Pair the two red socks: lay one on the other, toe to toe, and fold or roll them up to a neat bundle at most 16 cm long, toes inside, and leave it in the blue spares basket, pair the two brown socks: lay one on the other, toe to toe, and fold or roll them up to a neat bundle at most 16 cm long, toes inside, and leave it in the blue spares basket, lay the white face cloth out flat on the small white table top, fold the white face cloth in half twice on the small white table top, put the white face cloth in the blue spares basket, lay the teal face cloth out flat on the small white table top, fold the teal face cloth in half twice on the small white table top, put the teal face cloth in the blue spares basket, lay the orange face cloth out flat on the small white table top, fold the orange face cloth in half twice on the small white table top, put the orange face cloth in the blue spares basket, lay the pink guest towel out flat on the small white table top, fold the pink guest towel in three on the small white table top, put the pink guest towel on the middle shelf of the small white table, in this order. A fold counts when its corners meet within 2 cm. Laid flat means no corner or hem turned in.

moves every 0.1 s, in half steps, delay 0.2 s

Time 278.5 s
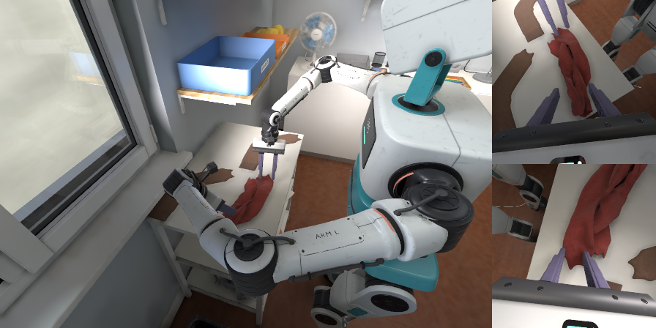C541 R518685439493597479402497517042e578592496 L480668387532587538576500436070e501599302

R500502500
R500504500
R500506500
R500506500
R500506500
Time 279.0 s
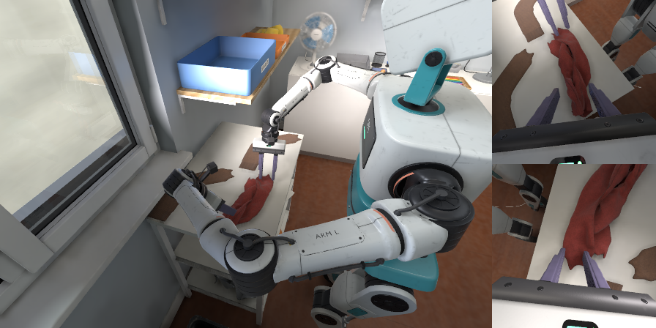C541 R518685439493597479402497517042e578592496 L480668387532587538576500436070e501599302

R500506500
R500506500
R500506500
R500504500500500500479
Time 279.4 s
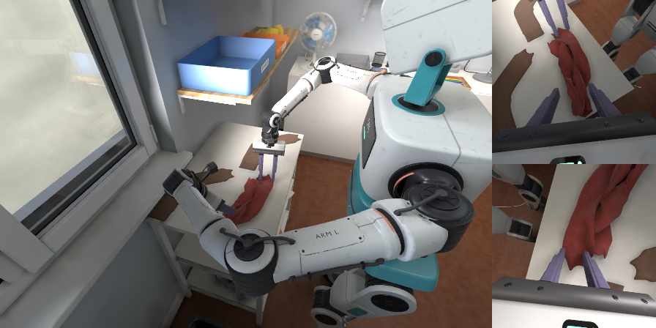C541 R518687439493597479402497517042e578593496 L480668387532587538576500436070e501599302

hold
hold
R500502500
R500506500
R500506500
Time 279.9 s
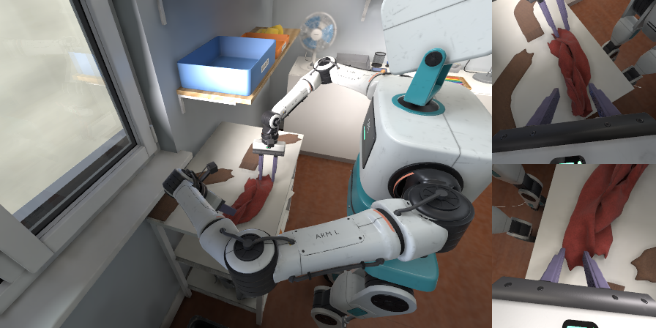C541 R518687439493597479402497517042e578593496 L480668387532587538576500436070e501599302

R500506500
R500506500
R500506500
hold
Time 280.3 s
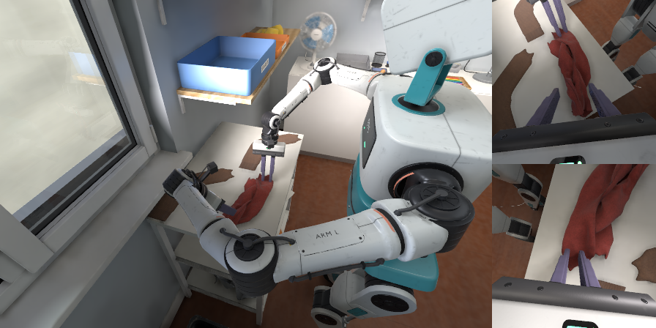C541 R518688439493597479402497517021e578594496 L480668387532587538576500436070e501599302

hold
hold
hold
R500504500
hold
hold
hold
hold
R500506500
hold
hold
hold
R500504500
hold
hold
R500506500
hold
hold
R500504500
hold
hold
R500506500
hold
hold
hold
R500504500
hold
hold
hold
R500506500
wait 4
R502504500
hold
hold
R500506500
hold
hold
R502506500500500500490
R502504500500500500490
R500504500500500500490
R500506500
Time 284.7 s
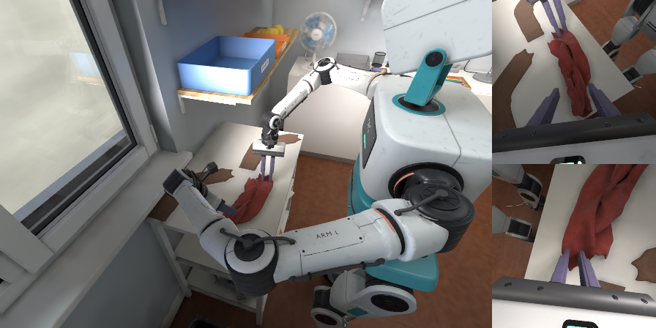C541 R518688439493597479402496517021e578594496 L480668387532587538576500436070e501599302

R502506500500500500494
R502506500500500500494
R502506500500500498494
hold
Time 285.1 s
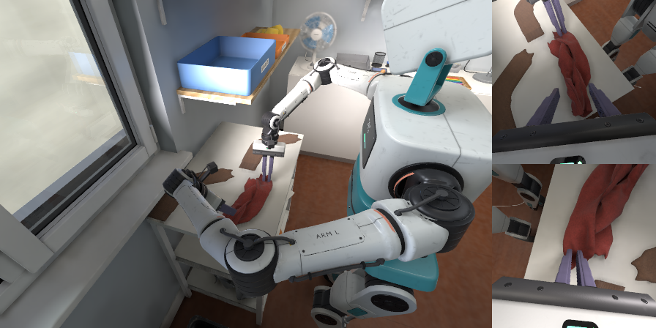C541 R518688439492597479402496517011e578594496 L480668387532587538576500436070e501599302

R502504500
hold
R502506500
hold
hold
hold
hold
hold
hold
hold
hold
hold
hold
hold
hold
hold
hold
R502504500
hold
R502506500
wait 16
R502504500
hold
R502506500
hold
hold
hold
hold
hold
R502488498498500500500
R502470496
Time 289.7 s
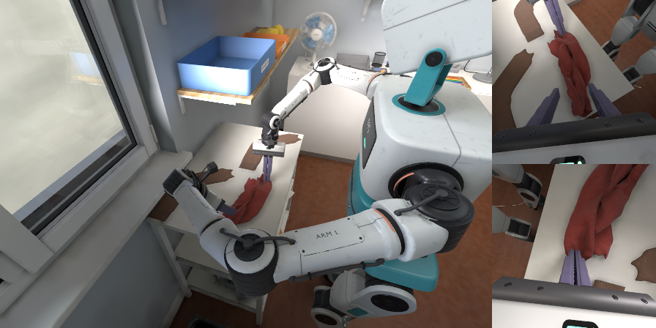C541 R518688439493598479402496517002e578594496 L480668387532587538576500436070e501599302

R500452498
R504442500
R504436500500498498500
R506436503
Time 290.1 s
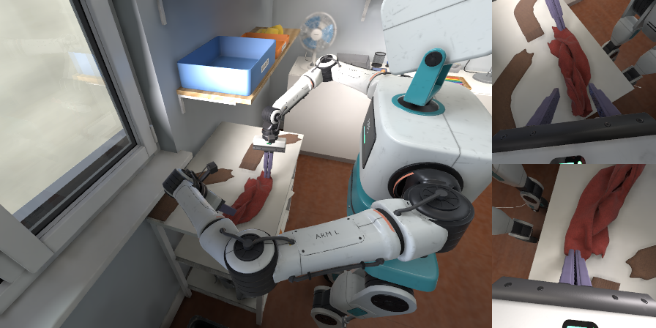C541 R518681439492597478402496517002e579591497 L480668387532587538576500436070e501599302

R511438507502500498500
R517440510504500498500e521466510
R523442509504500498500e521466508
R527446507504500498500e523472509
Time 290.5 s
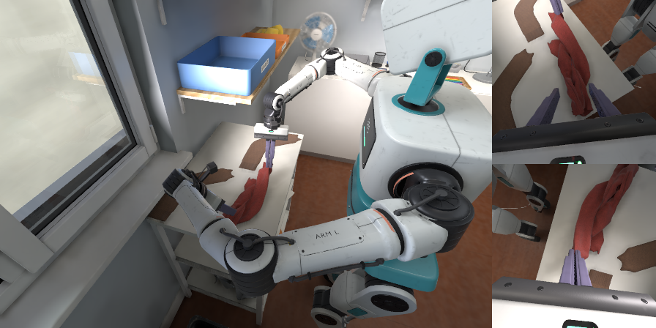C541 R521665440493598480401497516002e584583499 L480668387532587538576500436070e501598302

R525458507504500498500e519480506
R520470504504500498500
R512486501
hold
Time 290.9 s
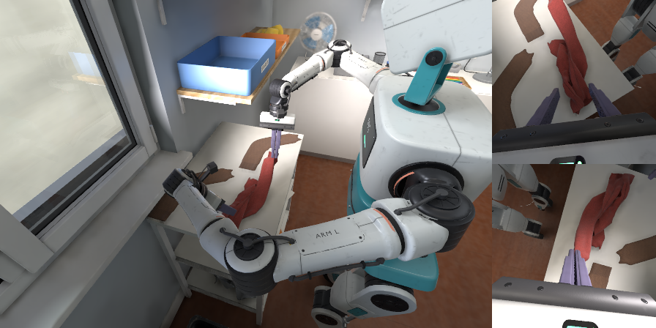C541 R526656441494598483401497517002e588579501 L480668387532587538576500436070e501598303

hold
hold
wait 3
R504482504 L503500506498496502497
R509462509 L507498513495492506490
